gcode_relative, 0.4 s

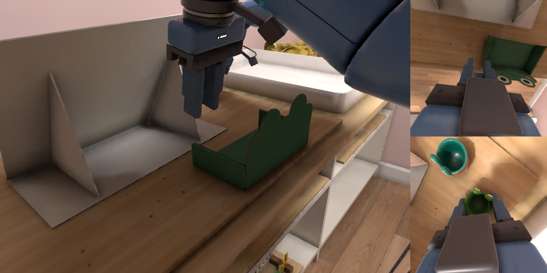R 620 -427 35, 38 18 -91, 44 -90 0, 58. L 451 1 170, 17 -12 -98, -38 -92 4, 26. Base. Camera 277 388 333, 36 -81 -46, -92 -38 -4

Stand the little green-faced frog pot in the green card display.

T1 G91 G1 X-7.7 Y7.2 Z25.9 A0.0 B0.0 C1.0 S52.3
